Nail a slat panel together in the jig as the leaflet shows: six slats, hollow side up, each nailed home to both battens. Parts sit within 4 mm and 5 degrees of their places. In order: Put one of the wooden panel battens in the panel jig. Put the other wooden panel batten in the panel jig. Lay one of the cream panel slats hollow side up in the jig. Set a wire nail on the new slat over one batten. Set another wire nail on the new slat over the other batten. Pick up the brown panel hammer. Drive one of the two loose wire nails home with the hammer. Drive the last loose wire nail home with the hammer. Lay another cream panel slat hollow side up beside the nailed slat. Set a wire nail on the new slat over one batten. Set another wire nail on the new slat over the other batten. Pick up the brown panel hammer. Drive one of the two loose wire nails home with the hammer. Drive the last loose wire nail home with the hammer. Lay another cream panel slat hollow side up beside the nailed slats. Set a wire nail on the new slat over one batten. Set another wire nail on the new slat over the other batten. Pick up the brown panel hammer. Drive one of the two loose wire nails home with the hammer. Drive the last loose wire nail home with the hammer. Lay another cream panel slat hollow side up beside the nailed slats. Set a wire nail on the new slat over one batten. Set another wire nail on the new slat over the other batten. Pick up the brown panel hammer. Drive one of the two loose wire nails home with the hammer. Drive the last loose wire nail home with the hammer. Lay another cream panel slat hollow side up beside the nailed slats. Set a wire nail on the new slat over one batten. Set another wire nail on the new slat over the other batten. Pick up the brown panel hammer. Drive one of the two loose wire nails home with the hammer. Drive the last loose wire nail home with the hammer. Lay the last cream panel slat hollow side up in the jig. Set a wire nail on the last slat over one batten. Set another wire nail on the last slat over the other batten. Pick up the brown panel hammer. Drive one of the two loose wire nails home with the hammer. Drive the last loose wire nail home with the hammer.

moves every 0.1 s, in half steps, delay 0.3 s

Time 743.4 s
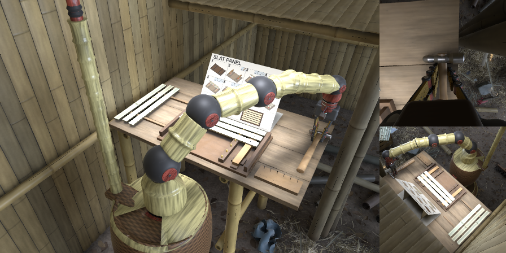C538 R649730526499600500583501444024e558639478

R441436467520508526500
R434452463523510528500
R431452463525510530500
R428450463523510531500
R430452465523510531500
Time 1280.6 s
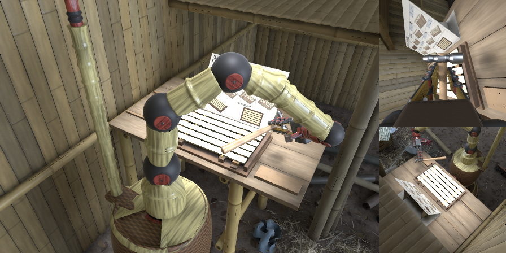C538 R585691496463546581531588464024e526599436

R423484469529516512500
R423484469530516511500
R423482469530516511500
R423484469531516514500
R423484469531516514500
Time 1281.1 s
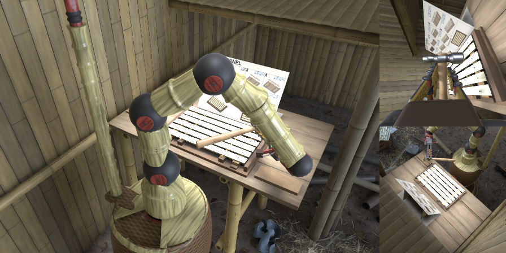C538 R567688488474521594517597483024e514596429

R423484469529516512500
R427484471528516511500
R443488477523512510500
R462490485516506506500
R480494493509500502500
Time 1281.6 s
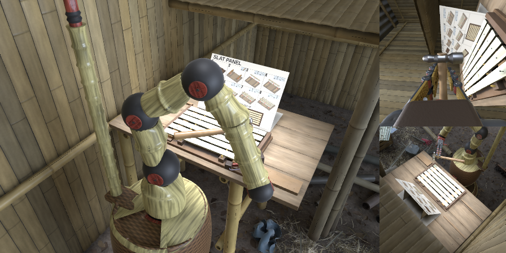C538 R545684479492491599505599510024e507597424

hold
R497496500
hold
hold
hold
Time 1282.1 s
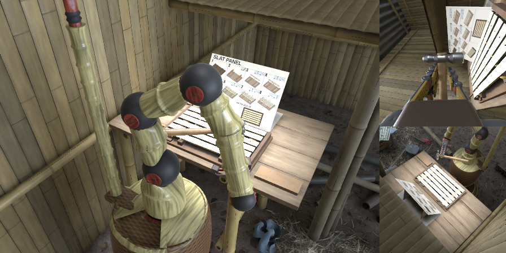C538 R539683477497481598502598520024e506599421

hold
hold
hold
R499498499
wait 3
R499498504501502501500
R502522513497502500500
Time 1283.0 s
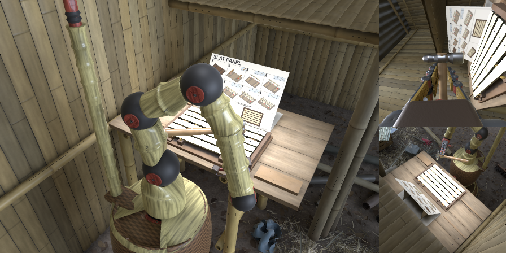C538 R539683477496481598502598519024e506599421

R503634530469502499500
R502710534450502499500
R498550506487502502500
R497358476528500501500
R494452492503500500500
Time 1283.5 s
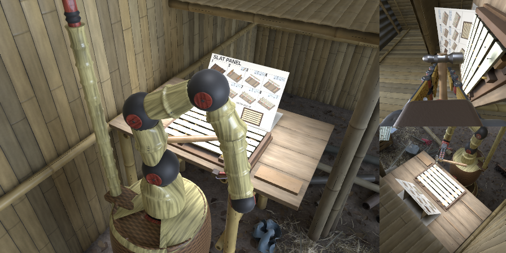C538 R539702481497494600503600506024e511603421

R491630519470500498500
R499540507497500503500
R501358477531500504500
R496450489503500500500
R490628518470498498500
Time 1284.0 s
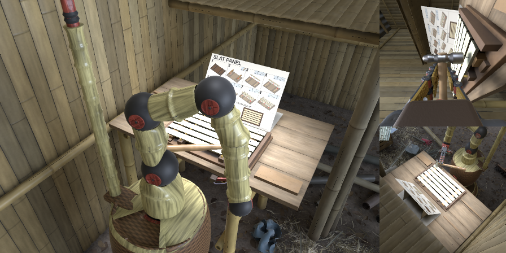C538 R538710482497498600504600502024e516608420

R499538507499500502500
R501358477530500502500
R496450489500500500500
R487626518469500496500
R498536506499500502500
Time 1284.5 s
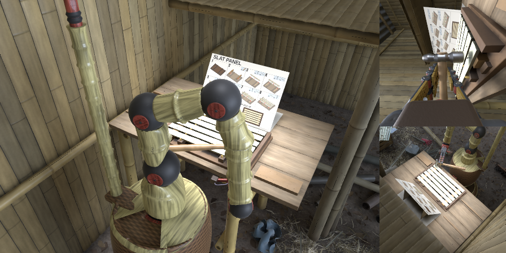C538 R540702481498492600502600508023e518610419

R501358477533500502500
R498450490501500501500
R490626518467500498500
R498536506497500500500
R501358477533500502500
